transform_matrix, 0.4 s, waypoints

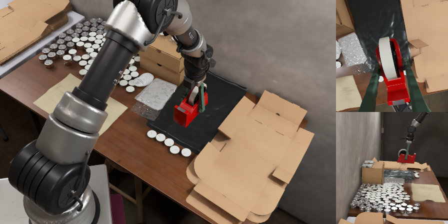R 420 -436 162, 9 -10 -99, -74 -67 0, 59. Camera -337 -128 1042, 63 -18 -76, -20 -98 7
matrix: 0.665 -0.742 0.086 0.420 -0.735 -0.671 -0.098 -0.436 0.131 0.002 -0.991 0.162; gripper: 0.059

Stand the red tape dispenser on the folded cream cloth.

matrix: 0.673 -0.734 0.088 0.483 -0.729 -0.679 -0.085 -0.303 0.122 -0.007 -0.992 0.153; gripper: 0.050
